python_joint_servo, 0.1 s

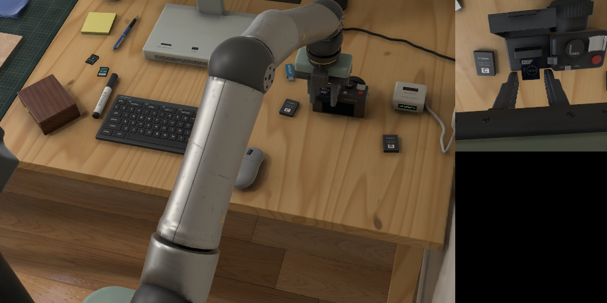R joints 8 49 -2 74 2 57 -11, 667 -105 803, 0 0 -100, 0 -100 0, 35. Torso joints 419. Camera -358 -312 1934, 58 25 -78, 29 -95 -10
arm.servo_j([0.140, 0.857, -0.043, 1.287, 0.035, 0.995, -0.184])
arm.gripper.move(0.035)
torso.move(0.419)

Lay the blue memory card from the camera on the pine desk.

arm.servo_j([0.140, 0.858, -0.043, 1.288, 0.035, 0.994, -0.184])
arm.gripper.move(0.032)
